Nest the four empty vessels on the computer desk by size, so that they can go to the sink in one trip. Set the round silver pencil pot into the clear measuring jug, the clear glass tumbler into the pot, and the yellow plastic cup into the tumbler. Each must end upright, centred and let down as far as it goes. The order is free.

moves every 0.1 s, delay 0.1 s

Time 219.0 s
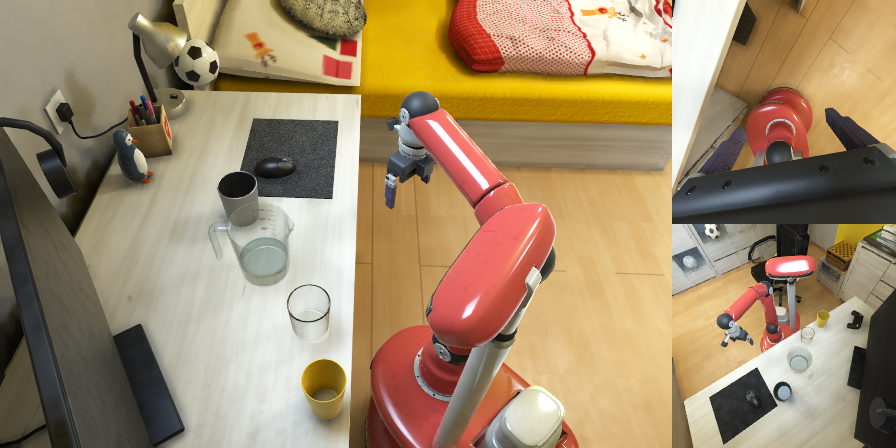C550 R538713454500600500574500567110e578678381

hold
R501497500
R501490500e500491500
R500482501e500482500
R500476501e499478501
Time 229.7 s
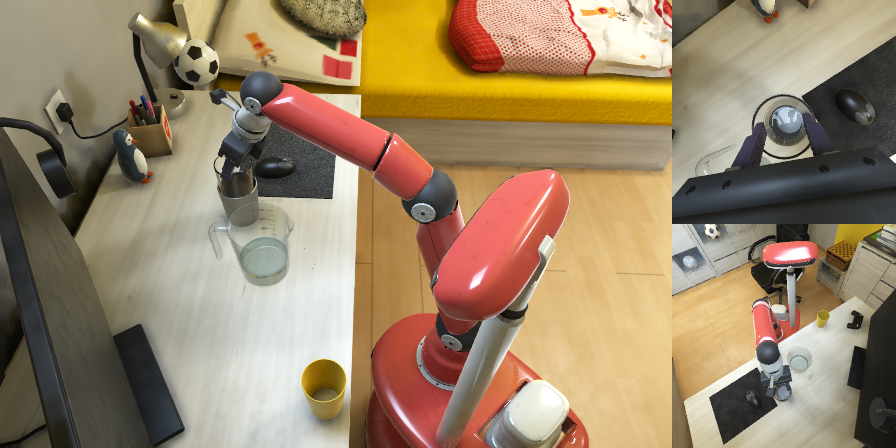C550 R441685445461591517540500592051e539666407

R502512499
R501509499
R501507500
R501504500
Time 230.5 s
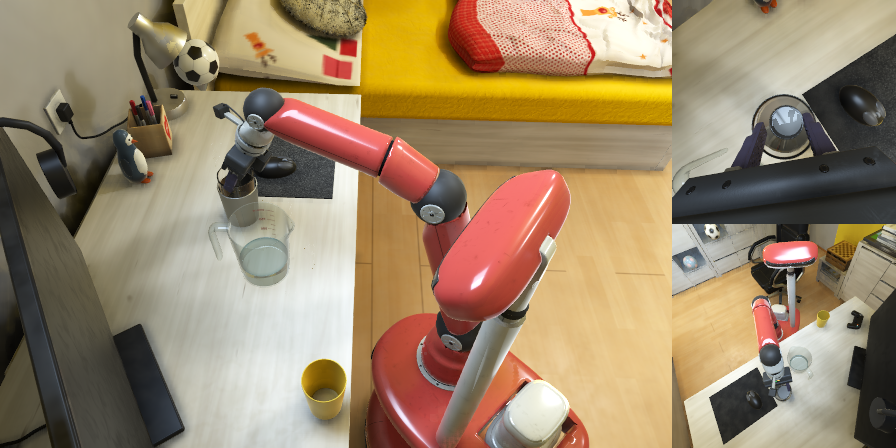C550 R442692445461591517540500592051e542665406

R501484500
R502482499
R502488500
hold
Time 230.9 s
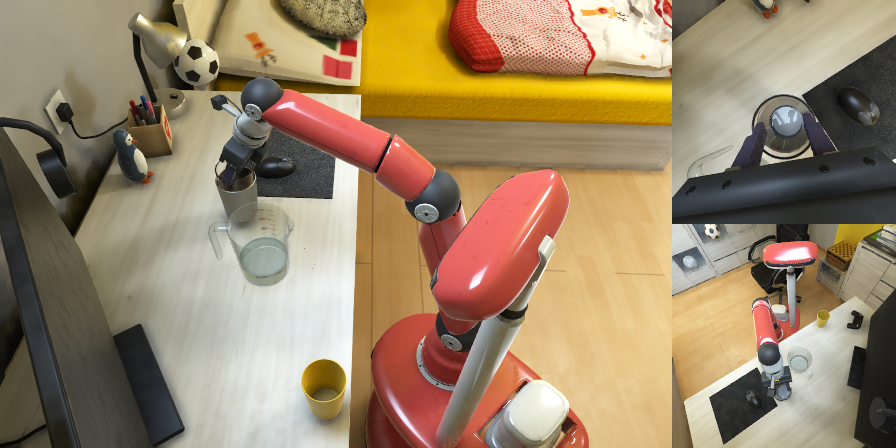C550 R441687445461591517540500592051e540666407

hold
hold
hold
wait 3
R502488499
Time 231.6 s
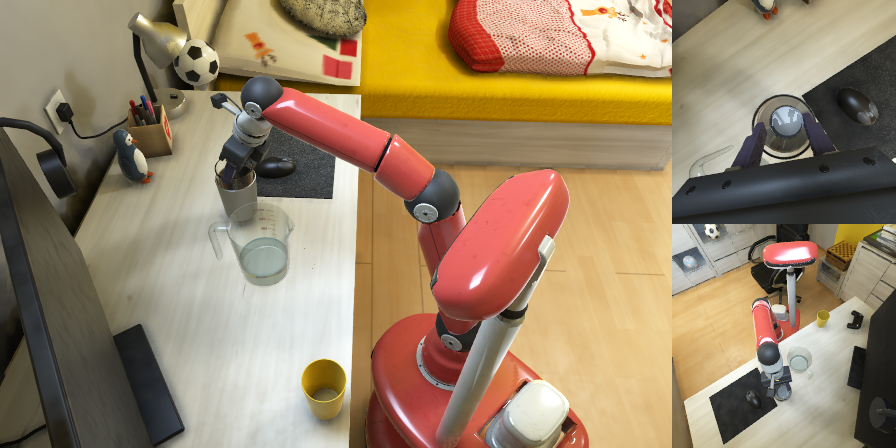C550 R441687445461591516540500592051e540666407

R502477499
R501465500501500501500
R501457500
R507451496502500505500
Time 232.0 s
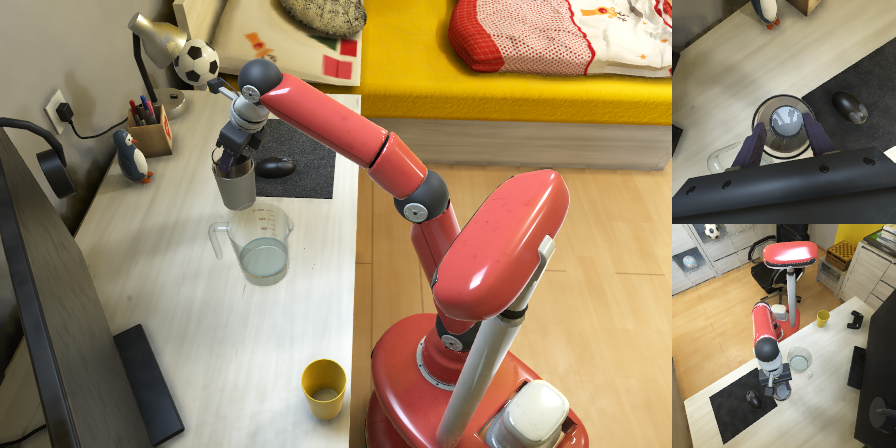C550 R442675445461591517540500592051e536668409

R513449491504499510500
R519451480504496510500
R521460468503494507500
R520475458501492502500
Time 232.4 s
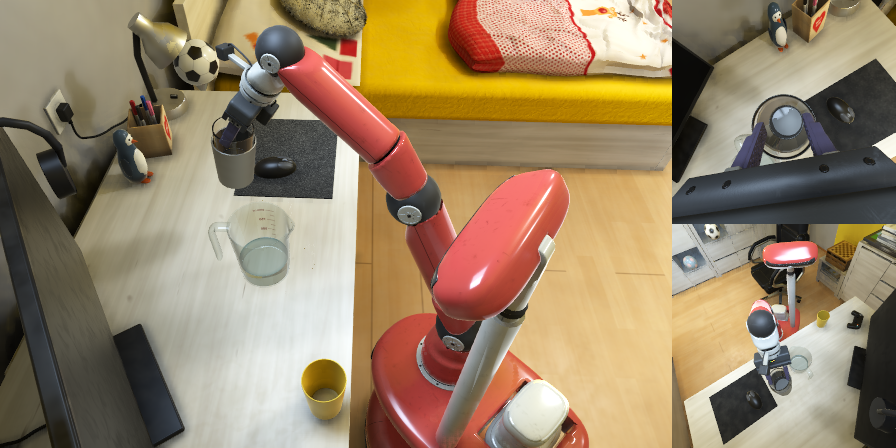C550 R447655439451585519536500593051e532669408

R521487450499489496500
R519495448498488494500
R517499450498489493500
R515499460498491494500
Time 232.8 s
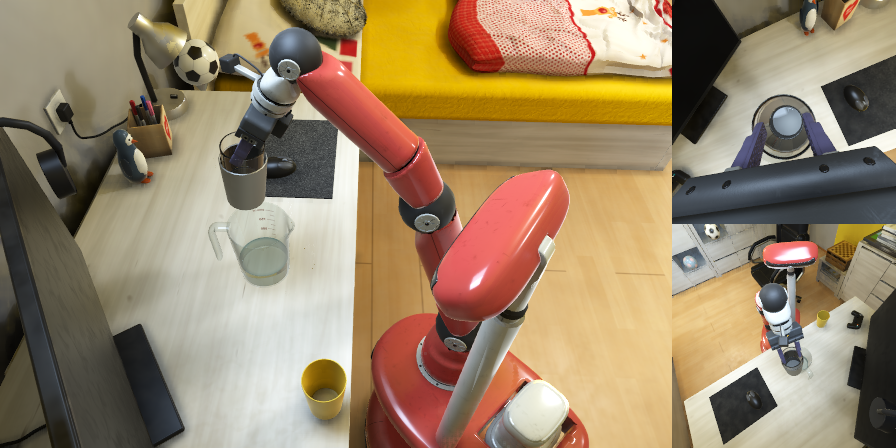C550 R455650417453588511521500598051e537666402

R509500473499494496500
R505500487
R503499496500499500500
R502498500
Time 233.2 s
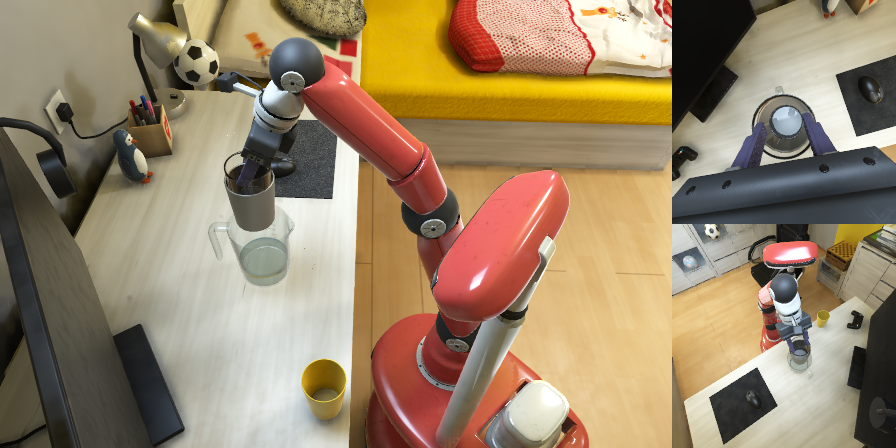C550 R458651407457590506514500599051e538665399

hold
hold
hold
hold
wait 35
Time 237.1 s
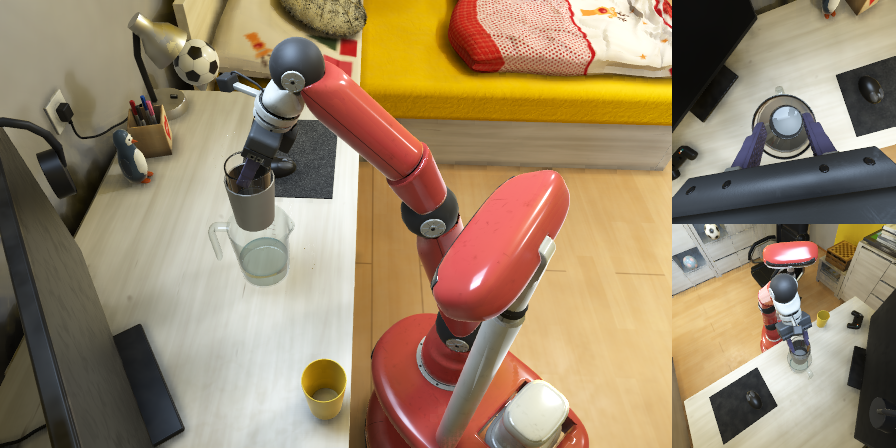C550 R458651407457590506514500599051e538665399

hold
hold
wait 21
R502505498500500500500
R503514497500500499500
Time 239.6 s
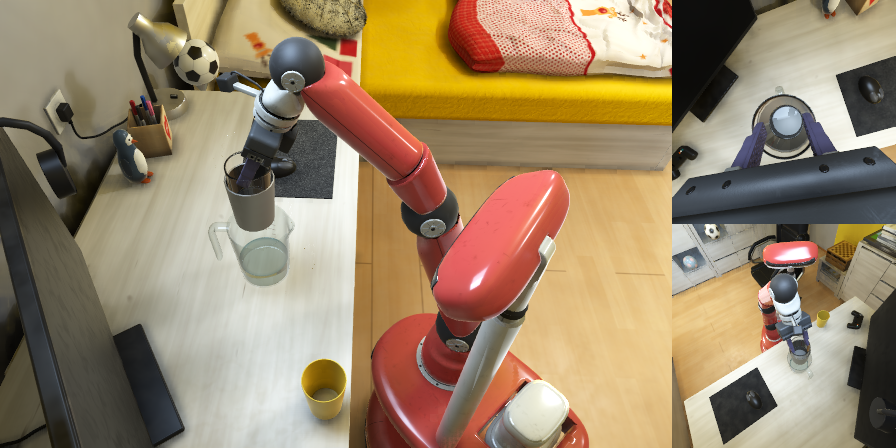C550 R458651407457590506514500599051e538665399

R504521498
R503526500
R502529500
R502529500
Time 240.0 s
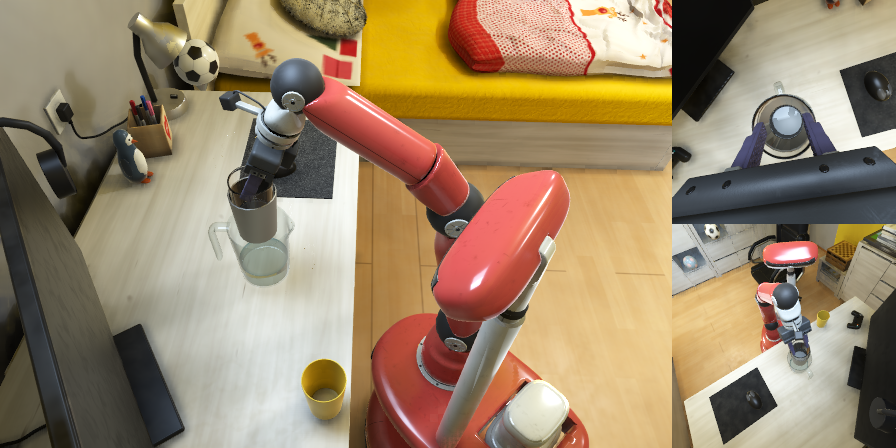C550 R458660407458591506514500599051e550662396

R502529500
R503528500
R503523500
R502516500
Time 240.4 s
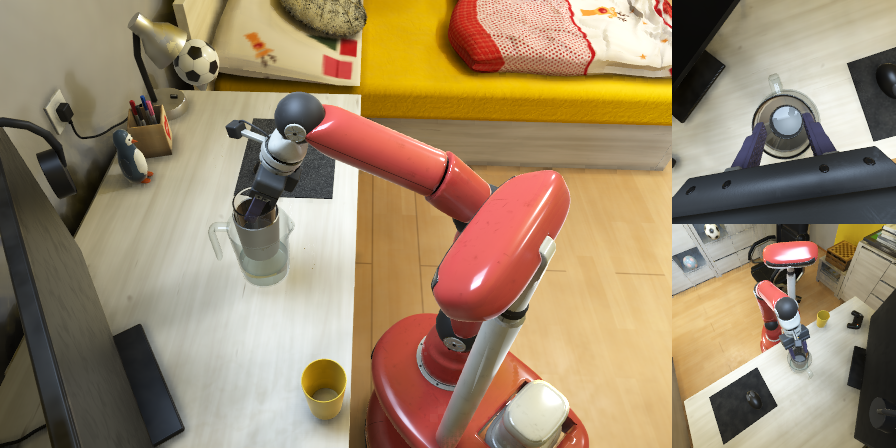C550 R458674407458590506514500599051e560661392

R502512500
R502511500
R502509500
R501509500
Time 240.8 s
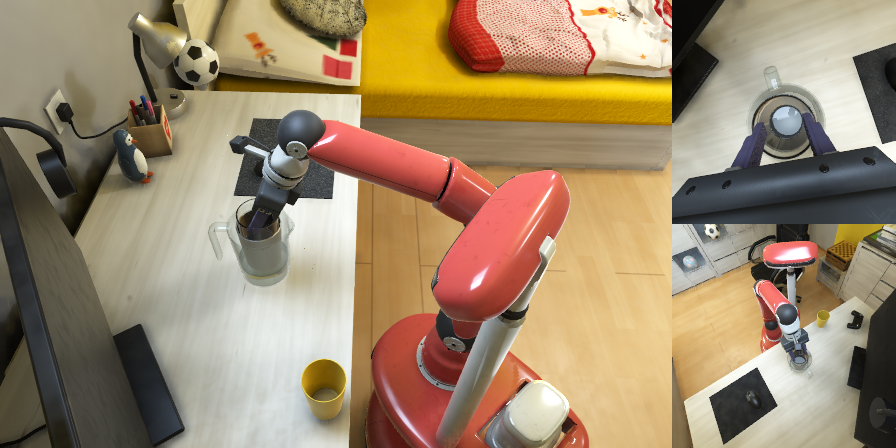C550 R459681407458591506514500599051e563661390

R501509500
R502510500
R502509500
R502510500
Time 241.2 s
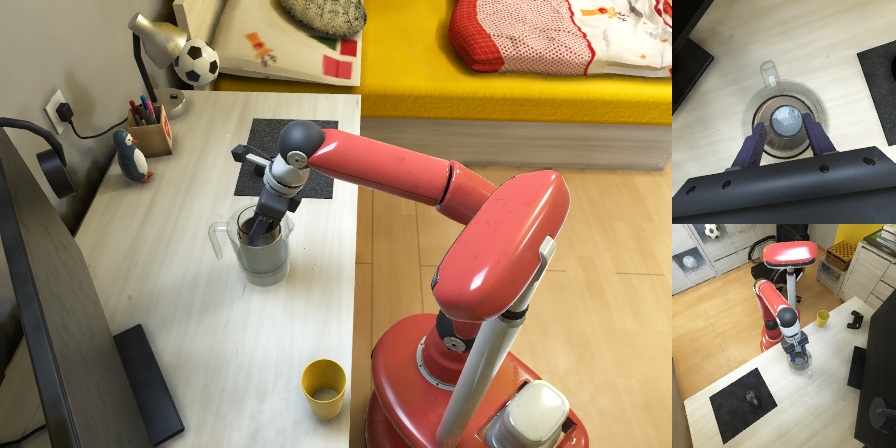C550 R459686407458591506514500599051e565661390

R501510500
R501508500
R501505500
hold
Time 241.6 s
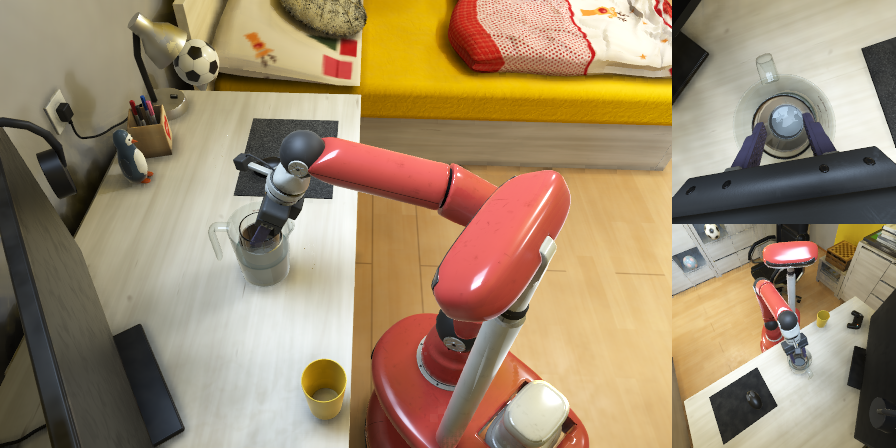C550 R459691407458591506514500599051e566661389

hold
R501500500500500500490
R502500500500500500490
R501500501499500500490
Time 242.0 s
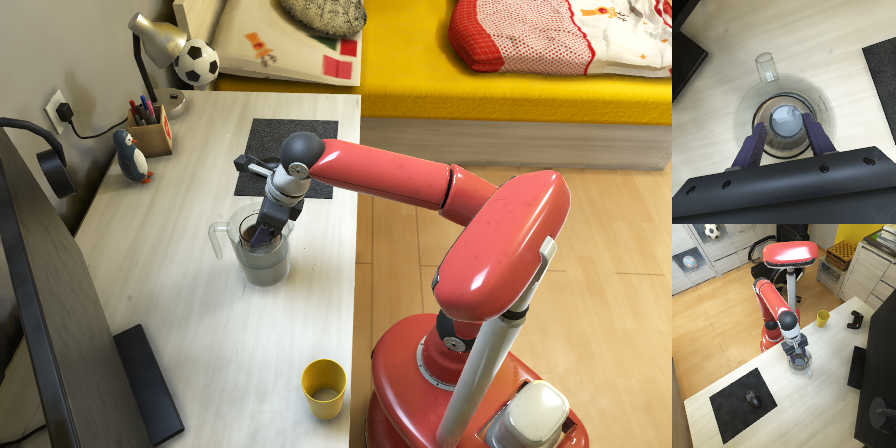C550 R459691407458590506514500599047e566661389

R501499501499500500489
hold
hold
hold
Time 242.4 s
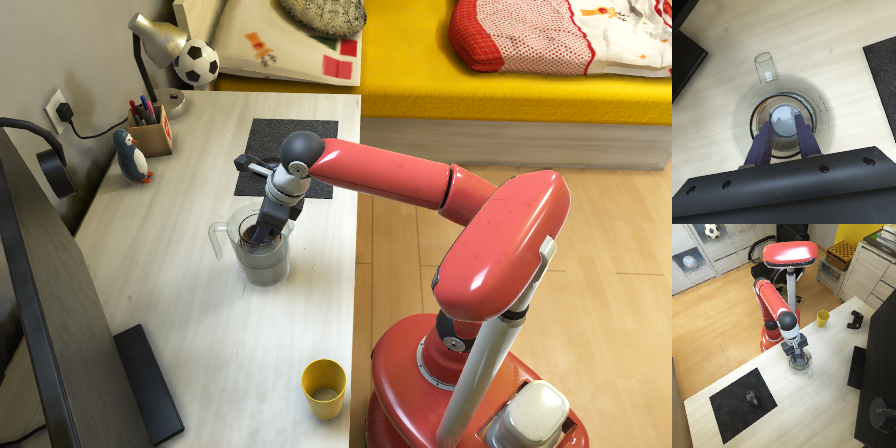C550 R459691407458591506514500599030e566661389

hold
hold
hold
R501499499
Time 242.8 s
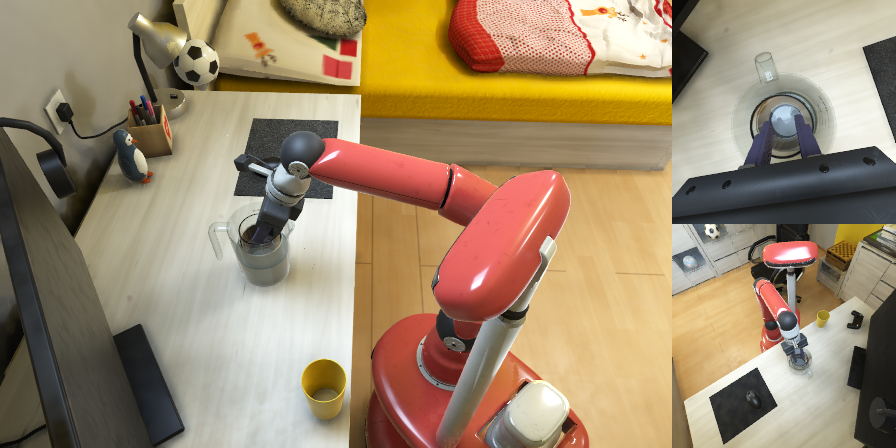C550 R459691407458591506514500599030e566661389

hold
hold
hold
hold
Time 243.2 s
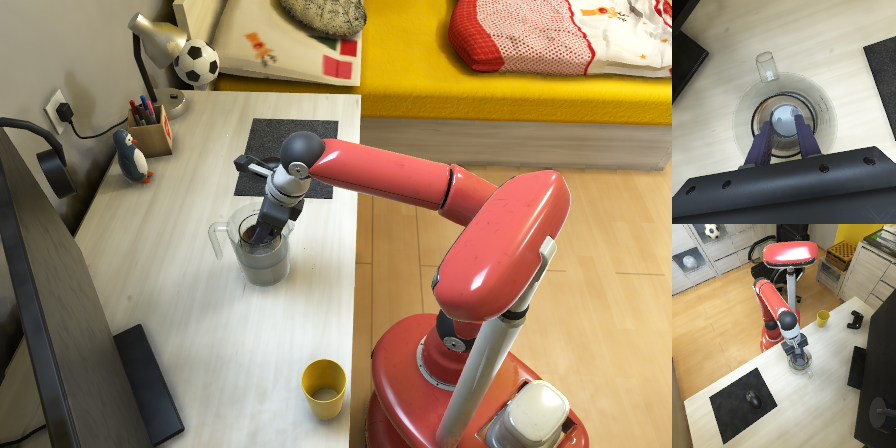C550 R459691406458591506514500599030e566661389

hold
hold
Re501500505
hold
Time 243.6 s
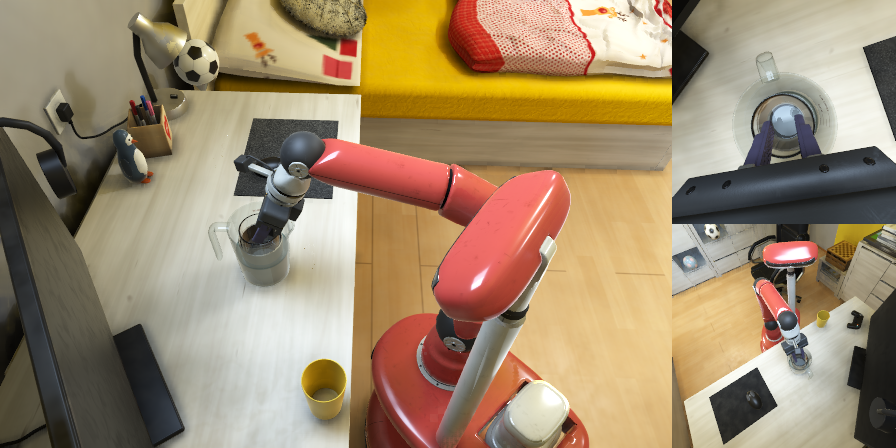C550 R459691406458591506514500599030e566661389

R501499499
R502493500
R501484500
R501473500
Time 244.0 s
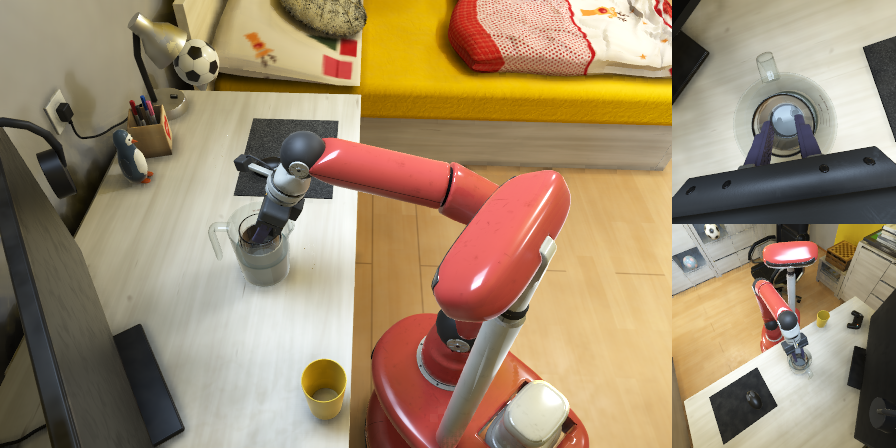C550 R459690406458591506514500599030e566661390

R502466499
R505466493500497500500
R509473484500495500500
R514484472500491500500
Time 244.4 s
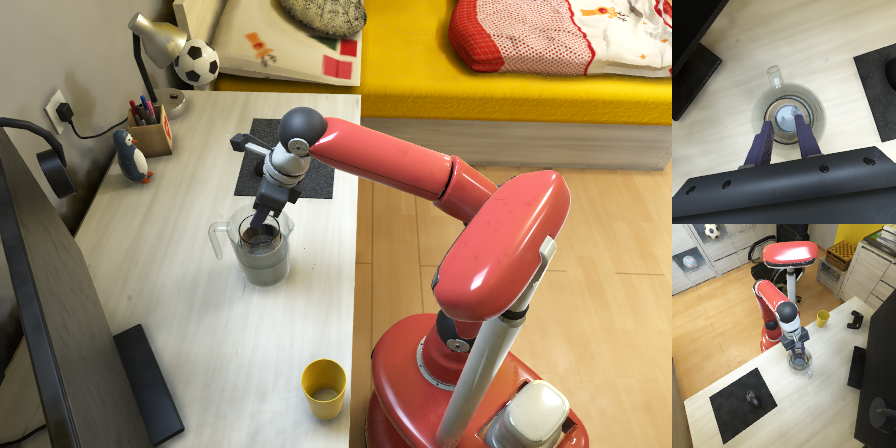C550 R460677405458591505512500599030e563661391

R520495461500487499500e516500498
R524502454500485499500
R525504451500485499500
R525504451500484499500
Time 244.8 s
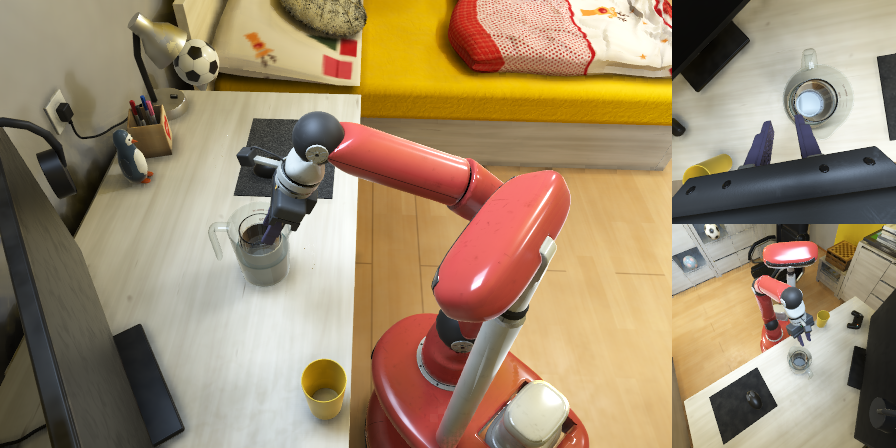C550 R467674389459591498495500600030e569661390

R525504451500484499500
R525505452500484499500
R525507452500484499500
R524510452500485498500
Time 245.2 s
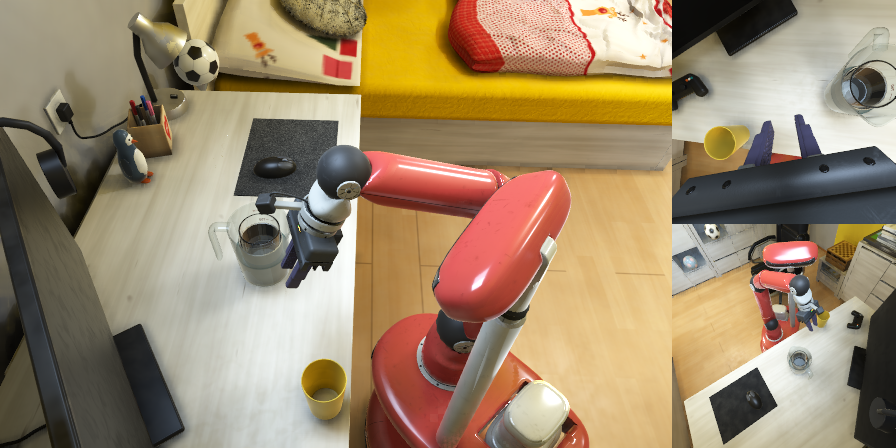C550 R478676367461592489471499596030e577661389

R524514453500485498500e507501504
R523517456500485499500e504500510
R521518459500486499500e500500513
R517516468500489499500e496500511
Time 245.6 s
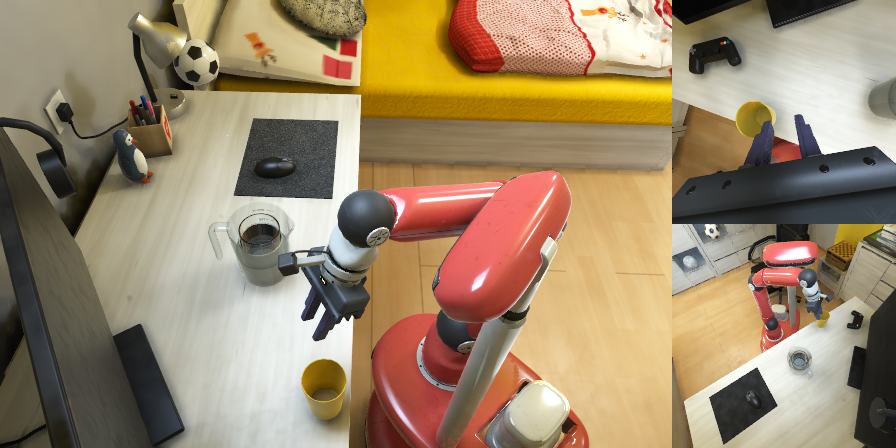C550 R488682346467592481450500587030e581662391

R512512477500493500500e497500506
R507506488500496500500
R502501496
hold
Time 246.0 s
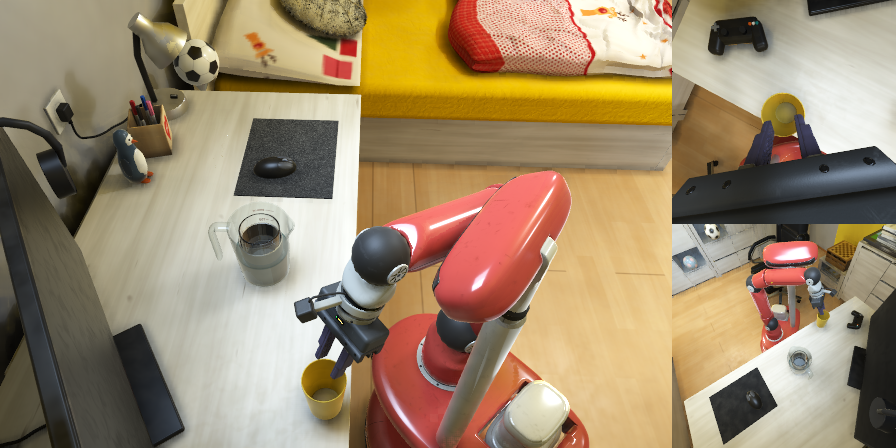C550 R493687336469593478440499580030e580662394

hold
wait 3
R500500502
hold
hold
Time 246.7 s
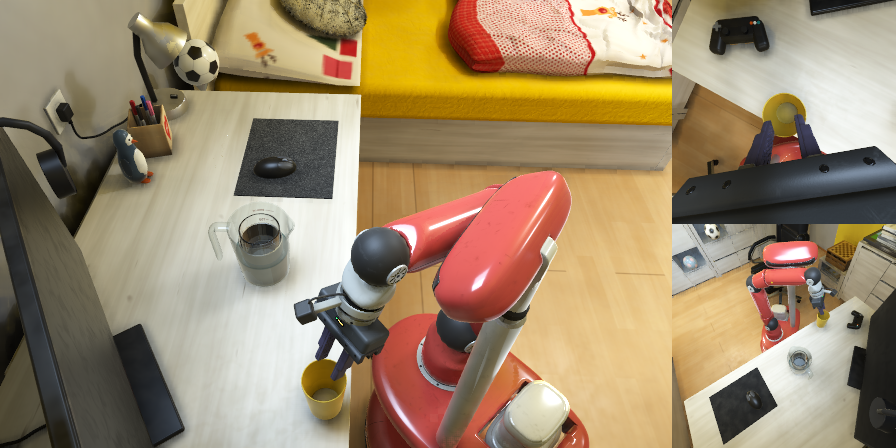C550 R493687335470593478440500580030e580661394

R498507499
R496515498
R495520498
R496520498
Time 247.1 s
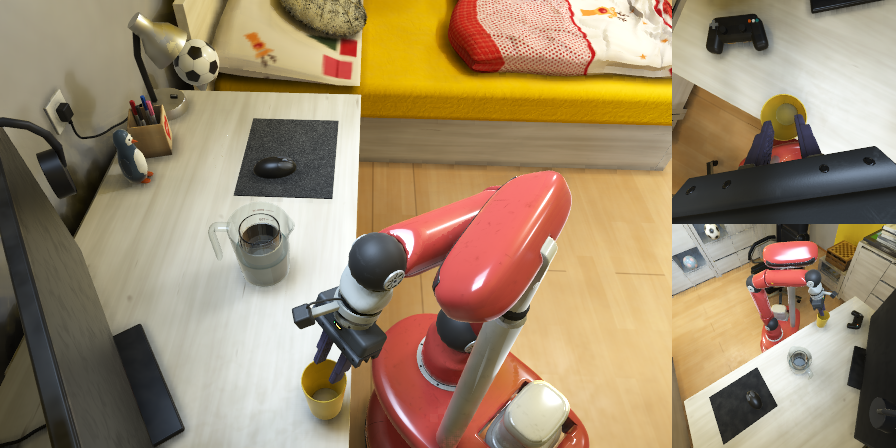C550 R492691335470593478440500580030e580661394

R497518498
R499515499500500500523
R500508500
R500500501
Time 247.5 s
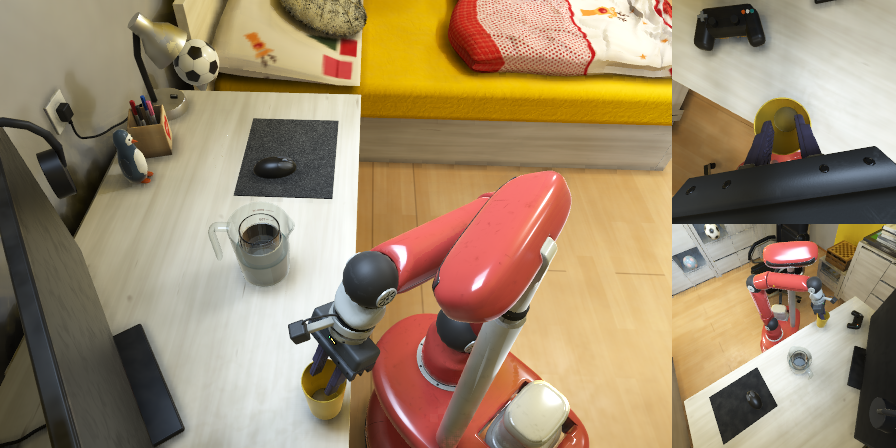C550 R491699334470593478440500580034e580662394

hold
hold
hold
R501498501
R501491501
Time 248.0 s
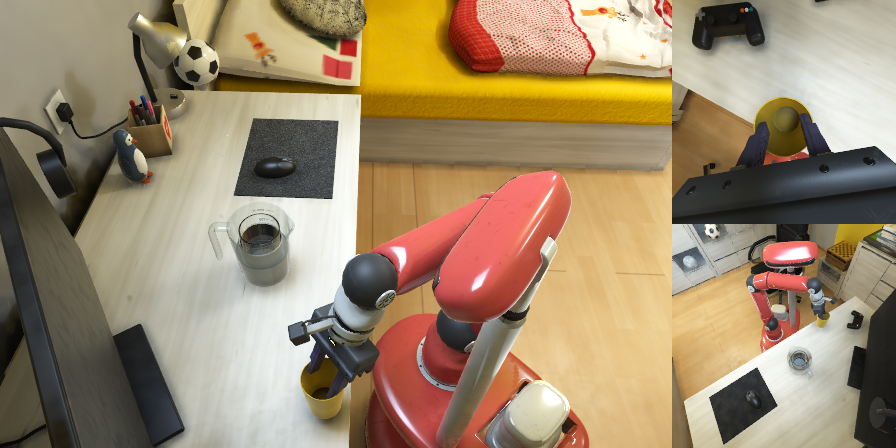C550 R490699334470593478440500580043e580662394

R501484501
R500481501
R500481501
R500488501
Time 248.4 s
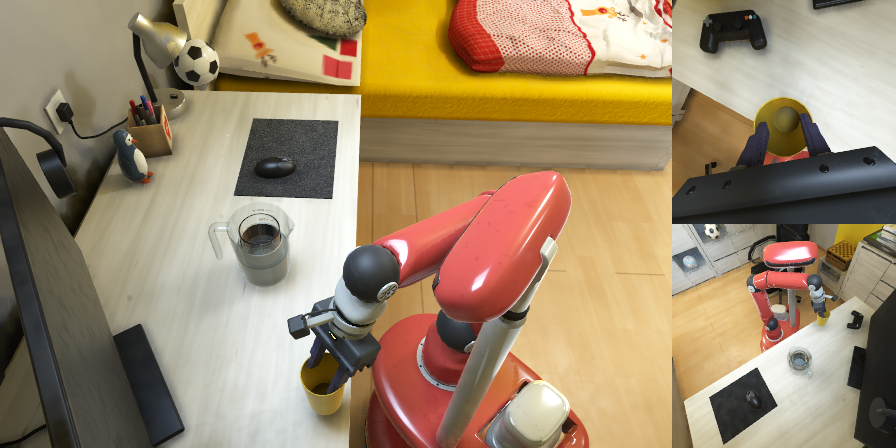C550 R491694334470593478440500580043e579661393

hold
hold
hold
hold
hold
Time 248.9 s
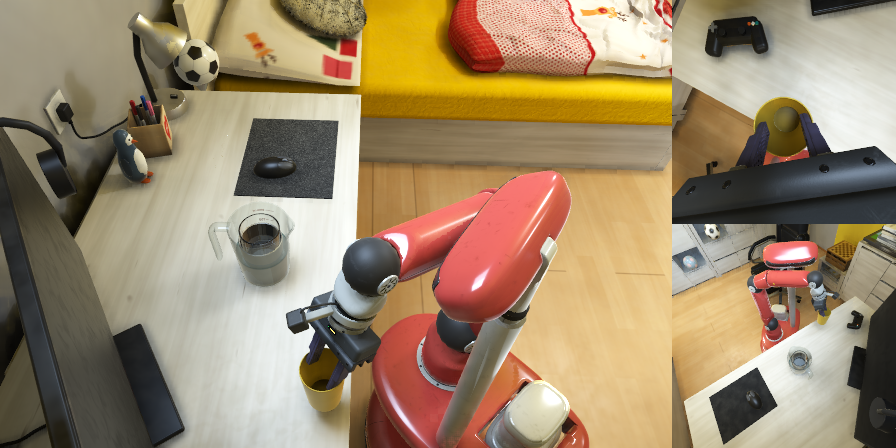C550 R490691334470593478440500580044e578661393

hold
R498492506499501500500
R496482512499503500500
R492471519500506500500
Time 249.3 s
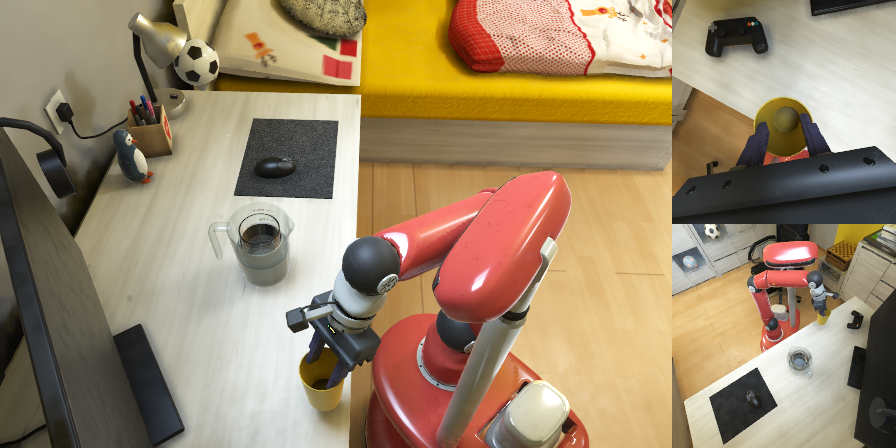C550 R490690335470593478440500580044e578661393

R489463525500508500500
R487459529500509500500
R487457532500509500500
R485461536500511500500
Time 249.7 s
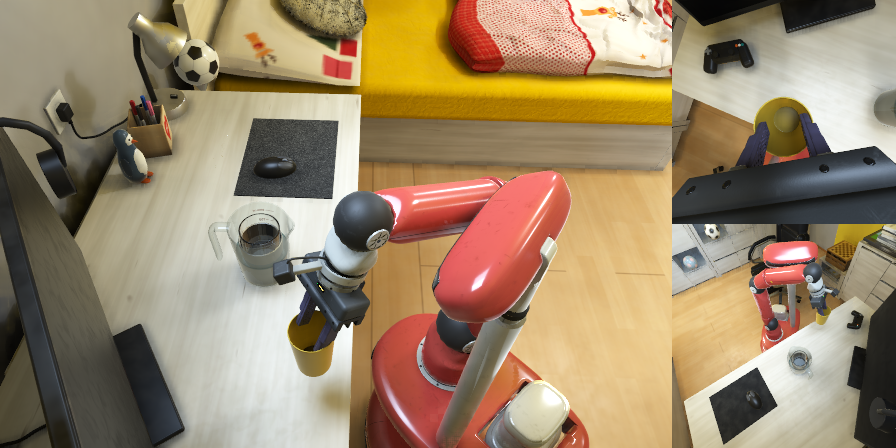C550 R486675345468593481449500586044e573661391

R482466540500513500500
R480476545500514500500
R479485549500515500500
R478493552500515501500
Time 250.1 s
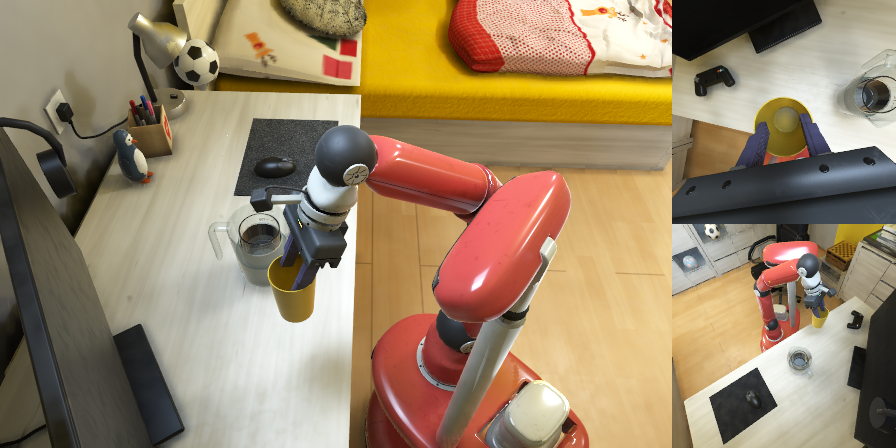C550 R478660362465593487466500594044e563661390

R478499552501516501500
R478500552501516500500
R478500551500516500500
R478500550500516500500
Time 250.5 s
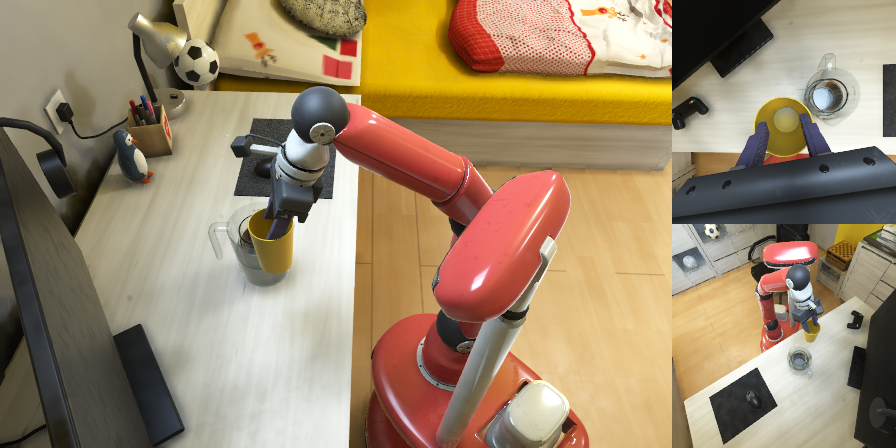C550 R468659384463593496489500599044e556661391

R481500546500514500500
R485500536500511500500
R491500524501508501500
R496499512501504501500
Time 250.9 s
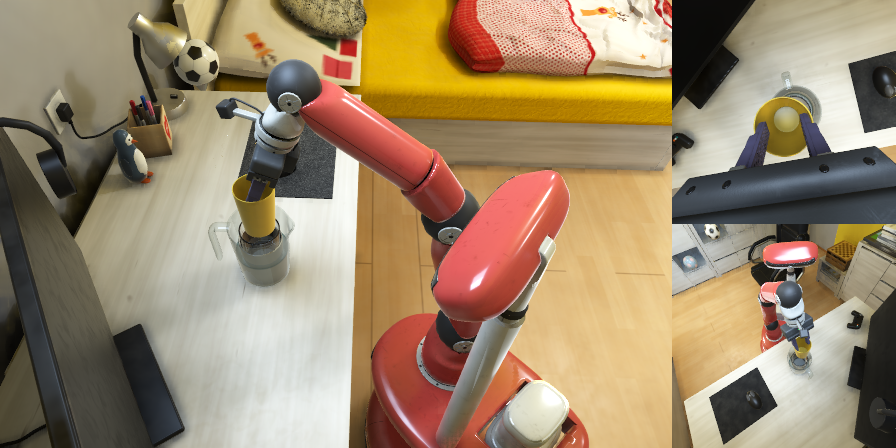C550 R460659404463593503510501600044e545663394

hold
hold
hold
hold
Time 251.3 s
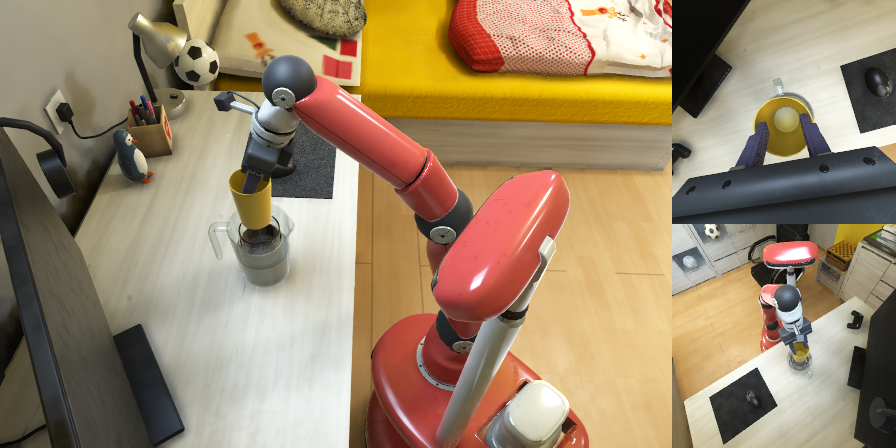C550 R458659407463593505513500599044e543664394

hold
R503499499
R503499498
hold
hold
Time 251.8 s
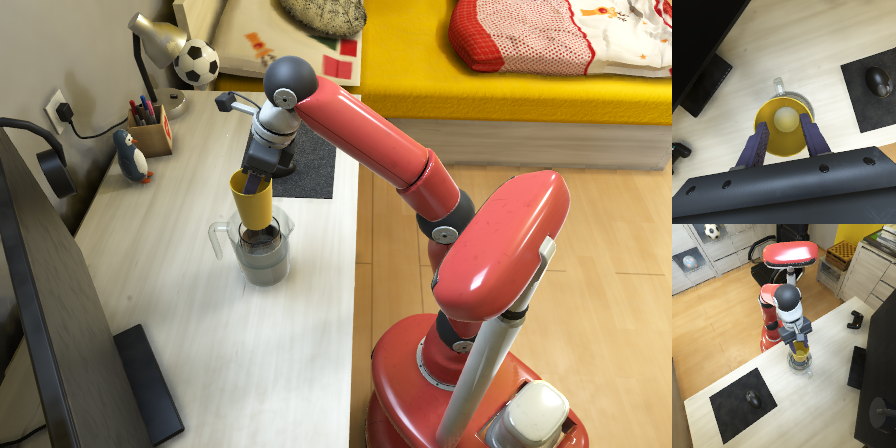C550 R459659406463593505513500599044e544664394

hold
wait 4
R502507501
R502515501
R502521500
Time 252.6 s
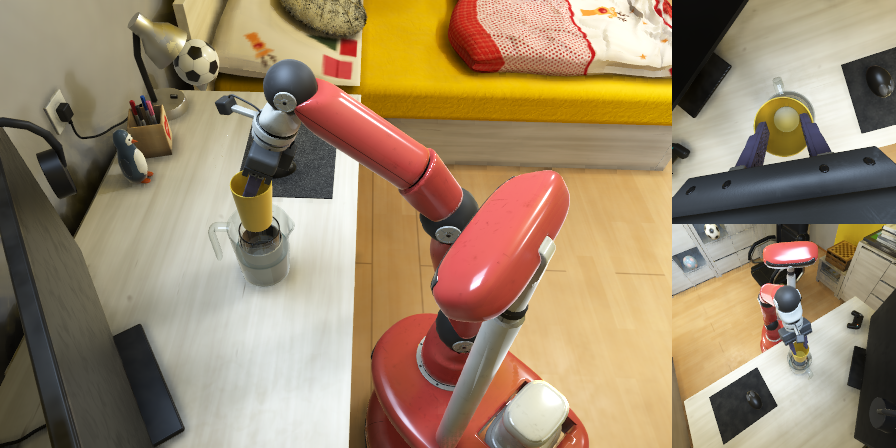C550 R459661407463593505513500599044e546663394

R501525500
R502528500
R502529500
R502527500
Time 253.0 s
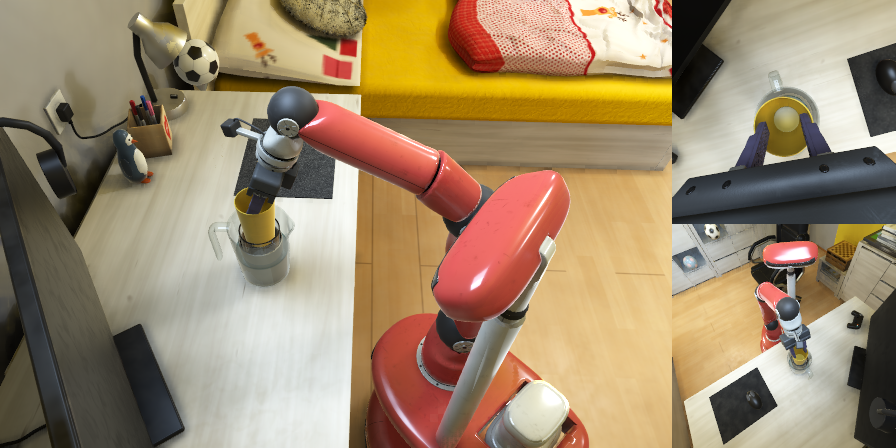C550 R459673407463593505513500599044e555661393

R501524500
R501517500
R501511500
R502509500
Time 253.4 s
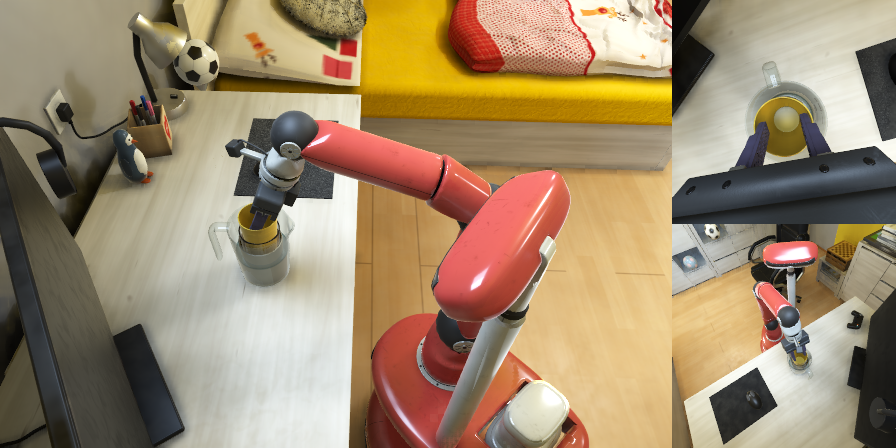C550 R459683406463593505513500599044e561661393

R502508500
hold
R501500501
hold
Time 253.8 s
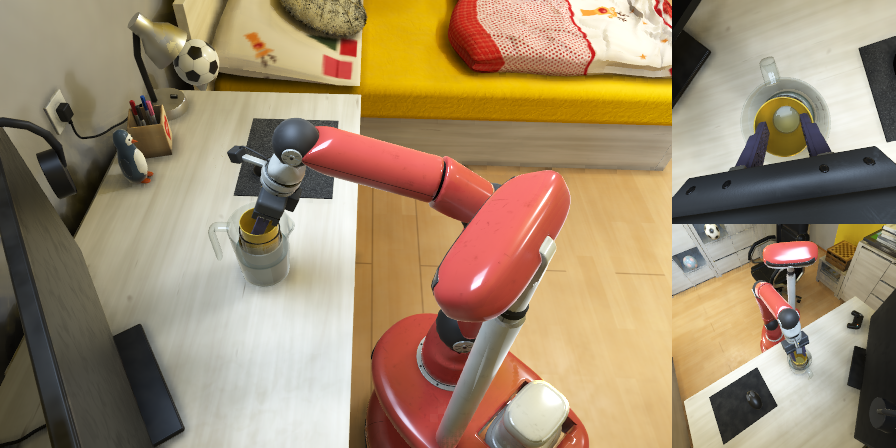C550 R459686406463593505513500599044e562661393

hold
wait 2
R501499500500500500490
R501499500500500500490
R501500500500500500490
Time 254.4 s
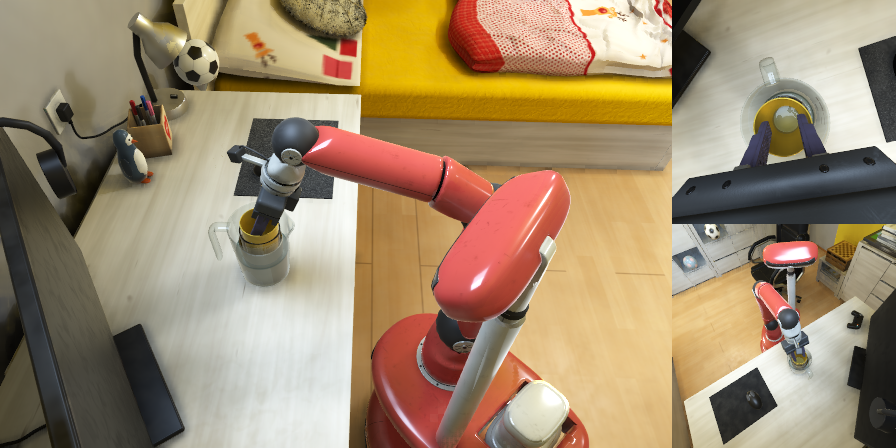C550 R459686407463593505513500599034e562661393

R501500500500500500490
hold
hold
hold
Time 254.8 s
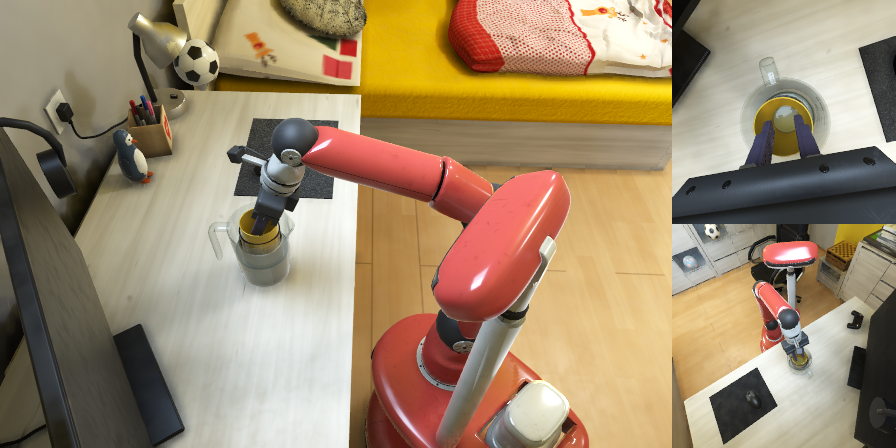C550 R459686407463593505513500599024e562661393

hold
R501494500
R501487500
R501479500
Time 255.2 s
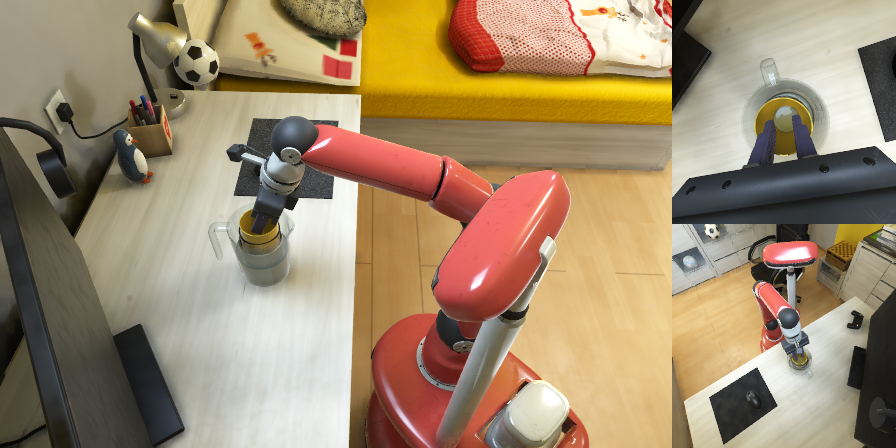C550 R459684407463593505513500599024e562661393

R501472500
R504470500
R509471499
R520475498
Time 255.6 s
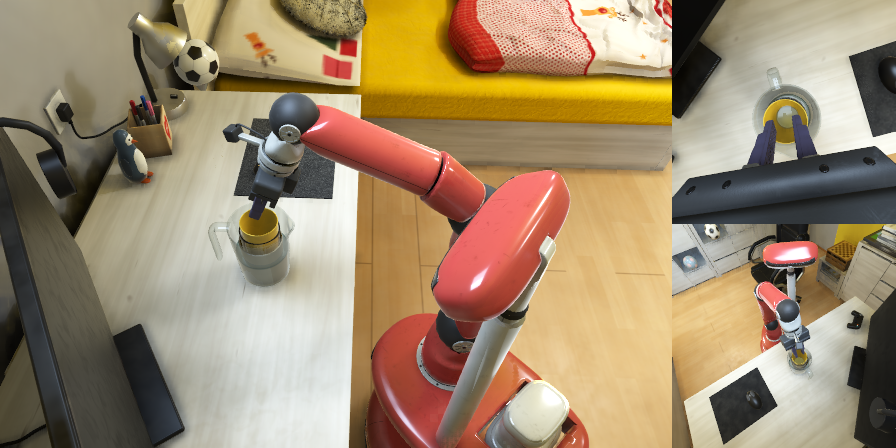C550 R460673406463593505513500599024e557661393

R533482496
R544488494
R549494493e545499501
R549498493500500500540
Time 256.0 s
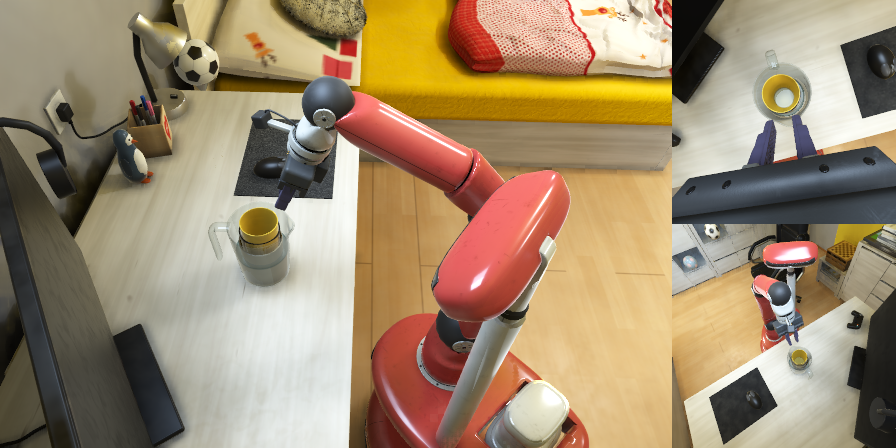C550 R475666404463593505514500599024e565661392

R548499495500500500540
R540499496500500500540
R529500497500500499540
R517500498500500499540
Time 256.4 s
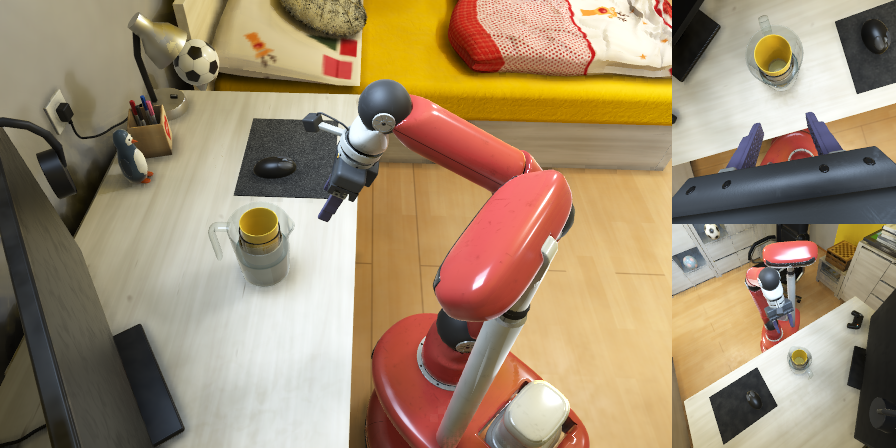C550 R493666402462592505513500599067e584662393

R507500499500500500536
hold
hold
hold
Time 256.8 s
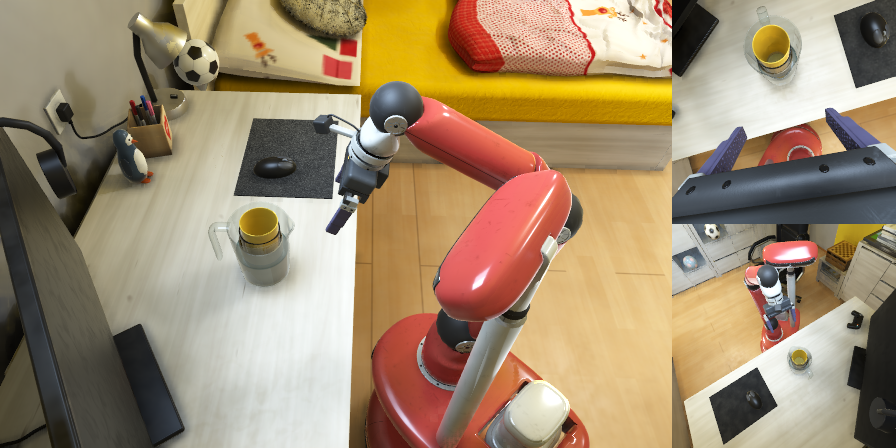C550 R496666401462592505513500599110e588663393

hold
hold
R500500502
hold
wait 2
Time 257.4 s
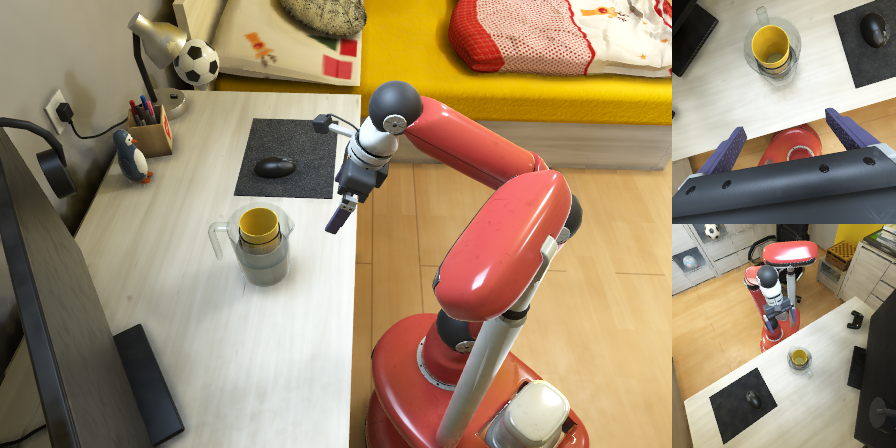C550 R496666402462593505513500599110e588663393

hold
hold
hold
hold
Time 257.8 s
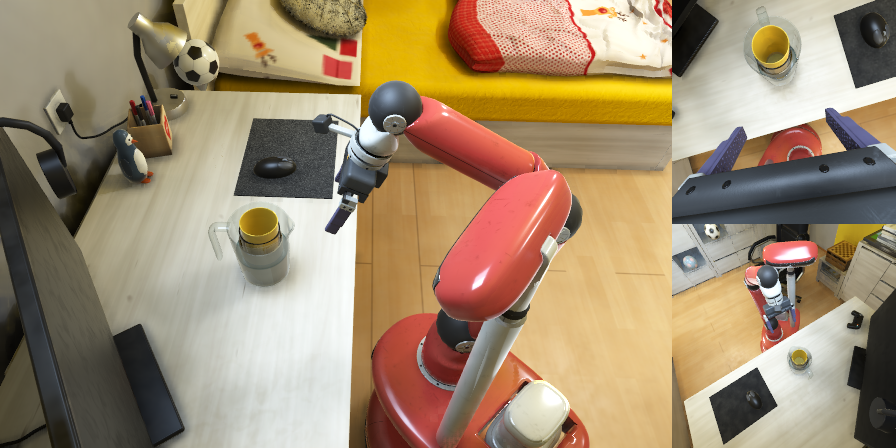C550 R496666402462593505513500599110e588663393

hold
hold
